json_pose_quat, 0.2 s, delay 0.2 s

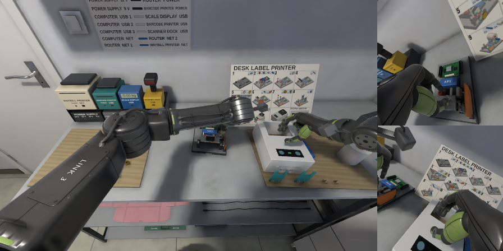R 489 -353 971, 23 26 -94, 96 8 26, 29, tips 15 25 125, 23 69 125, 6 69 125, -10 40 66, -22 39 59. L 554 -122 925, 5 2 -100, -94 -33 -5, 7, tips 15 -30 124, 16 -63 125, 7 -42 67, -10 -41 60, -22 -41 54. Base. Head 0 44. Camera 105 -4 1381, 72 0 -69, 0 -100 0
{"right": {"position": [0.489, -0.353, 0.971], "rotation": [0.003, -0.653, -0.736, -0.177], "gripper": 0.029, "thumb": [0.015, 0.025, 0.125], "index": [0.023, 0.069, 0.125], "middle": [0.006, 0.069, 0.125], "ring": [-0.010, 0.040, 0.066], "little": [-0.022, 0.039, 0.059]}, "left": {"position": [0.554, -0.122, 0.925], "rotation": [0.020, -0.816, 0.578, -0.014], "gripper": 0.007, "thumb": [0.015, -0.030, 0.124], "index": [0.016, -0.063, 0.125], "middle": [0.007, -0.042, 0.067], "ring": [-0.010, -0.041, 0.060], "little": [-0.022, -0.041, 0.054]}, "base": [0.000, 0.000, 0.000], "head": [0.001, 0.760]}

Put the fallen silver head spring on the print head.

{"right": {"rotation": [0.003, -0.653, -0.736, -0.176], "middle": [0.006, 0.068, 0.125], "little": [-0.021, 0.039, 0.060]}, "left": {"position": [0.545, -0.079, 0.979], "rotation": [0.017, -0.791, 0.610, -0.046], "gripper": 0.016, "thumb": [0.015, -0.024, 0.124], "index": [0.015, -0.069, 0.125], "middle": [0.007, -0.042, 0.070], "ring": [-0.010, -0.040, 0.065], "little": [-0.022, -0.040, 0.059]}, "head": [0.003, 0.759]}
